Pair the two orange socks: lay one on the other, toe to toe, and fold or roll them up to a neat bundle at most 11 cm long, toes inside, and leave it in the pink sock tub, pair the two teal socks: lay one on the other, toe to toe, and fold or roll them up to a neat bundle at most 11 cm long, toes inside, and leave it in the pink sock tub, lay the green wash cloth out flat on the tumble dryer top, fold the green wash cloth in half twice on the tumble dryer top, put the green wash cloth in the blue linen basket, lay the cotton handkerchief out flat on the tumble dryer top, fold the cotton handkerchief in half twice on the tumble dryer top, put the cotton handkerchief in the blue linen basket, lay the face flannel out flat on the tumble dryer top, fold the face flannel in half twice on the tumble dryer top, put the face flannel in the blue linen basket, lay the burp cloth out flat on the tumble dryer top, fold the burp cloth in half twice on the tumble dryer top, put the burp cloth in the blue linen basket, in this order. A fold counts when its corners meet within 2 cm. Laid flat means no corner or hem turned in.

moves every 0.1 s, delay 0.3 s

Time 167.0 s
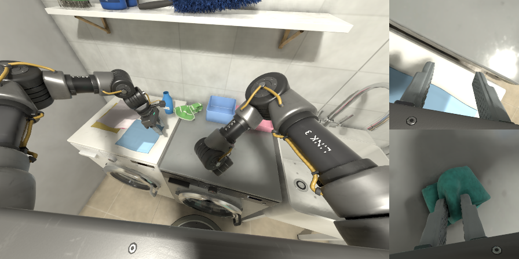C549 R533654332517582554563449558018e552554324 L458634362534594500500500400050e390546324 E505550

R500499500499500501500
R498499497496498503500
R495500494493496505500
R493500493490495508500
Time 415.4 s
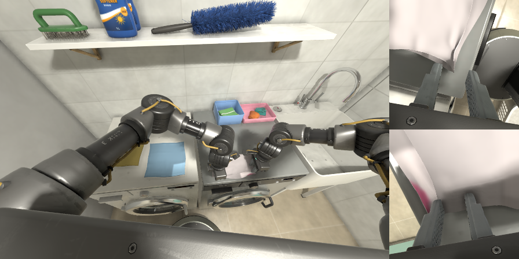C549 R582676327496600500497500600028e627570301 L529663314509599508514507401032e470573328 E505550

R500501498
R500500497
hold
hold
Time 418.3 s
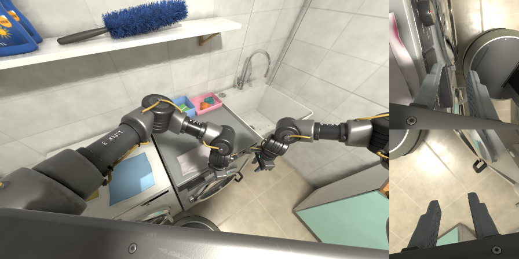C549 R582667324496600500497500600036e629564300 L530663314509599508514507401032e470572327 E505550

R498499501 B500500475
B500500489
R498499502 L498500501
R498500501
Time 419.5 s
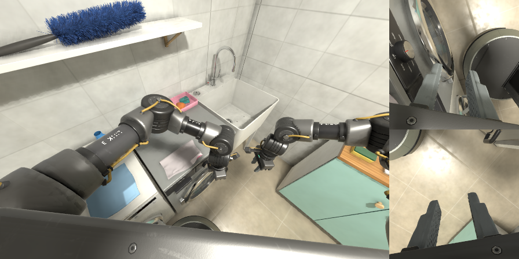C549 R581667325496600500497500600036e629564301 L529663314509599508513507401032e469572328 E505550

R462489501501510503500 L458491512498515499500
R459489500502511503500 L457491513498516499500
R459490500502511503500e478500515 L459492513498516500500e455485508
R459491499501512504500e476499516 L461494512498517500500
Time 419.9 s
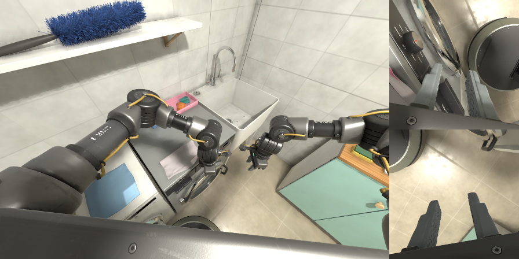C549 R572664325494600502507499600036e625564304 L518660318511599505500505400032e457570332 E505550

R458492499502512504500 L462494511498517500500
R457495499502511503500 L464496509498516499500
R456496498501511503503 L465497509498516499500
R455497497501511503500 L468499508498514500500
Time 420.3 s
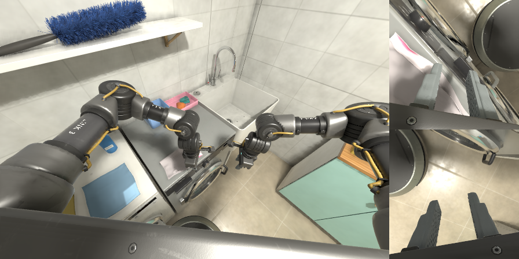C549 R555660325489599505523497597036e616565310 L500657323512599500476503403032e438564335 E505550

R455499496502511503497 L470500508499512500503
R455501495502510503500e458507513 L473501507500509500500
R455501495502509502495e455506512 L475501506501507500500
R454501494502509502500e453506510 L476502505501506500496
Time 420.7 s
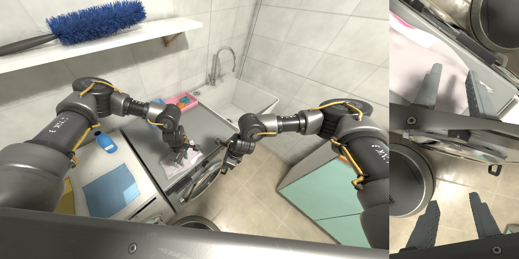C549 R537658324486599510539496592039e603567317 L486655327512599494454501411032e422562334 E505550

R454501493502509502500 L476503504501505501500
R455502493502509501500 L478503504501505501500
R455502492502509501500 L479503504501506500500
R455503492502509502500 L480504504501506500500
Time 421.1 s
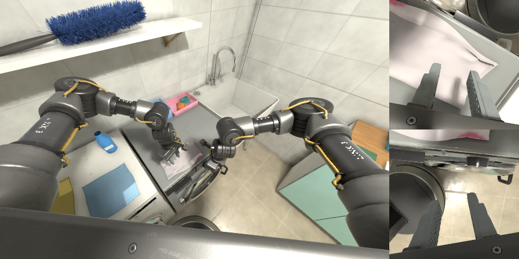C549 R517658322485598514552496585034e584570322 L475656329512599494444501417032e412561332 E505550

R454503493502509502500 L480505503501506500500
R454504493502511502500e450505494 L481506504502507500500e487498495
R455504494502512502503 L482507504502508500500
R456506496502511502500 L483510504502507500500
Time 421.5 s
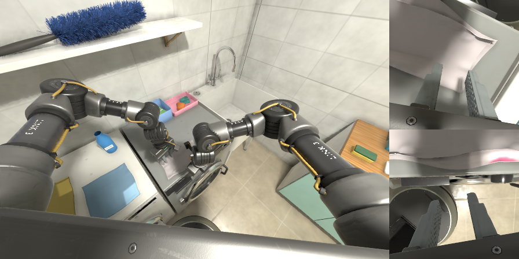C549 R498659319485597519563495577034e564574323 L466657331511599494438502422031e404560330 E505550

R459509499502509501500 L484513504501506500500
R464513501502507501496 L486515504501505499500
R470515501502506501500 L489517504501504499500
R481513501501505500500 L493516502501503499500
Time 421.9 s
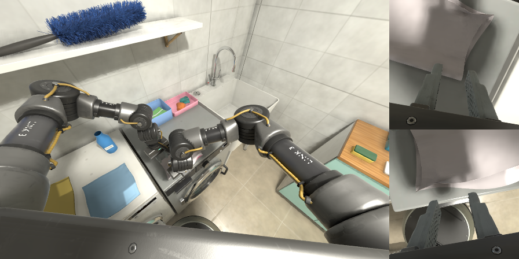C549 R479662317486596524575495566037e543577319 L458661333510599495430504429031e399561328 E505550

R491510500501504500500 L497511501501502500500
R498506500 L500506500
R500502500 L501501500500501500500
hold
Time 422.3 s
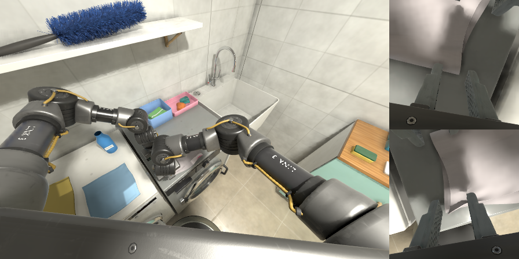C549 R467667317488596527581494559033e530581313 L453668334511599496425506434031e396565326 E505550

hold
R500501500 L500501500
R500503500 L500503500
R500506500 L501506499
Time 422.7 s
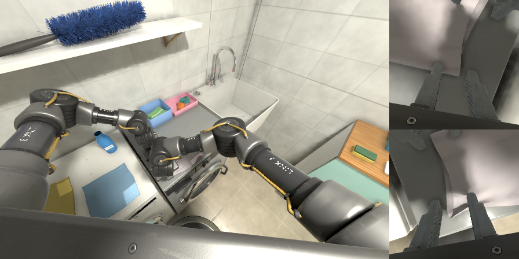C549 R465669317488595528582493557033e529582312 L453669334511599496424506435031e395566325 E505550

R500507500 L501508499
R499508500e503511497 L501509499
R499509501e504512497 L500509500
R500509501e503510497 L500509500
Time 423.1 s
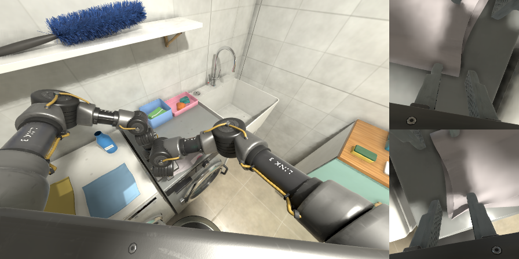C549 R465670317489595528582493557033e529583312 L453670334511599496424506435031e396567326 E505550

R500508500 L500508500
R500506499 L501506499
R500504500e503508498 L500504499
R500502500
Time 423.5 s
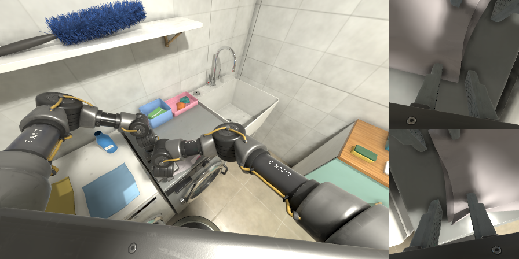C549 R465674318488595528582493557033e530587310 L453674334511599496424506435031e397569325 E505550

R501501500
hold
hold
R501500500500500500497 L501501501500500500497
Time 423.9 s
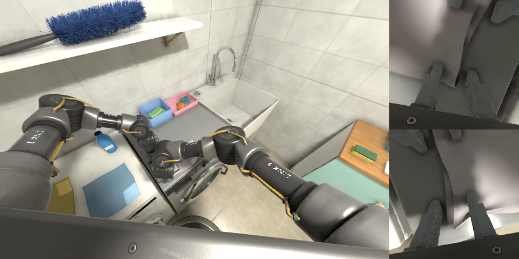C549 R465675318488595528582493557033e530590309 L453676334511599496424506435031e397571325 E505550

R502500501
R502500501 L502500502
R502500502500500500497 L503500502501500500497
R502500502 L503500502
R503500502500500500497 L502500501500500500497
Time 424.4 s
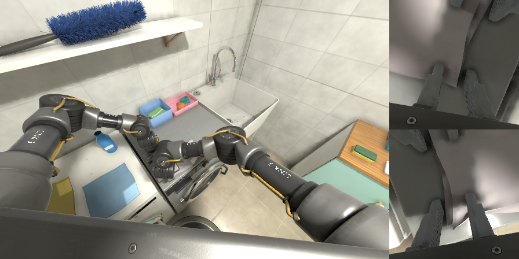C549 R466675318488595528582493557030e531590310 L453676334511599496424506435028e397571326 E505550

L502500502
R502500501500500500497 L502500502500500500497
R502500502 L502500501
R503500502500500500497 L502500501500500500497
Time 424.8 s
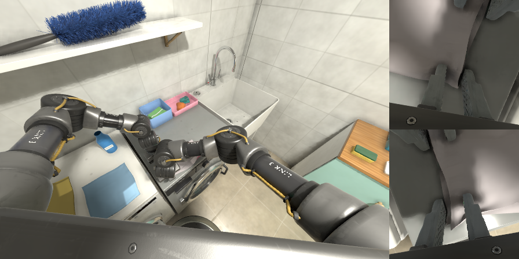C549 R467675319488595528582493557024e532590310 L454676335511599496424506435022e398571326 E505550

R503500501 L502500501
R503500501500500500497 L502500502500500500497
hold
R501500501500500500497 L501500501500500500497
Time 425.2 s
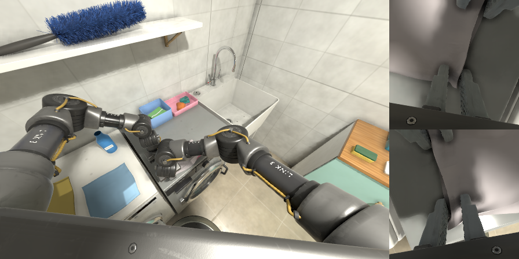C549 R467675319488595528582493557018e532589310 L455676335511599496424506435016e399571326 E505550

hold
R501500500500500500497 L501500500500500500497
hold
R500501500500500500497 L500501500500500500497
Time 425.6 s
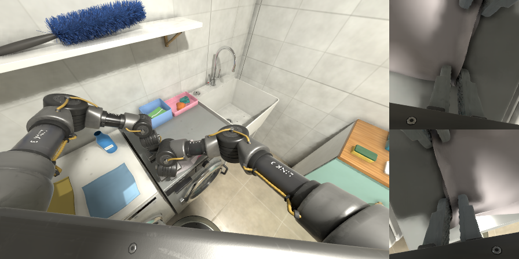C549 R468675320488595528582493557012e533589311 L455676336511599496424506435010e399571326 E505550

hold
R500501500499500500497
hold
R500501500500500500500
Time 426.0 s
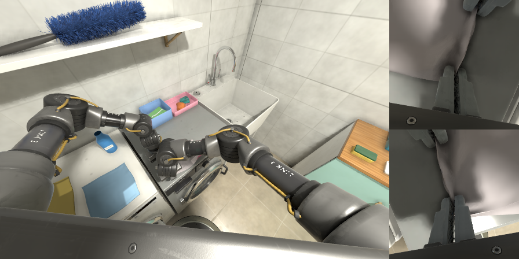C549 R468675320488595528582493557004e533589311 L456675336511599496424506435003e399571327 E505550

L500501500500500500507
hold
R500500500500500500507
R501498500 L500499501
R501496501 L500496501
R503491502499499501500 L502491502
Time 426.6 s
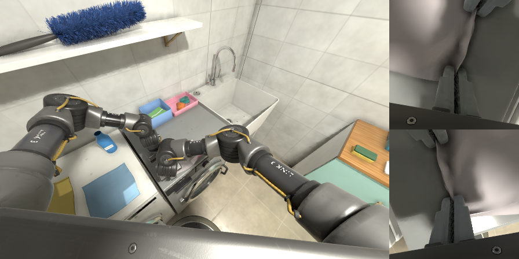C549 R468675320488595528582494557003e533589311 L456675336511599496424506435003e399571327 E505550

R504487503 L504487504500500501500
R507483505499499501500 L507484506499500502500e511487507
R509483506499499502500 L509482507498500502500e513484508
R511483508498499502500 L510483508498500502500
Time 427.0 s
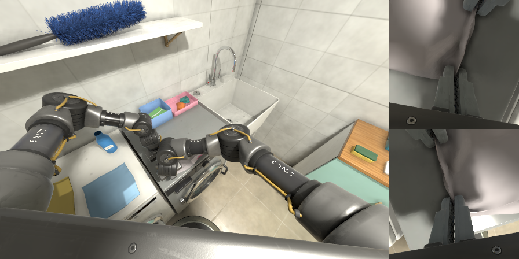C549 R469673320488595527582494557004e535589312 L456674336512599496424506435004e399570326 E505550

R511484509498499502500 L512484509498500502500
R511486510498499502500 L512486510
R513487511499499502500 L513486511499500502500
R514488510499499502500 L513488511498500502500
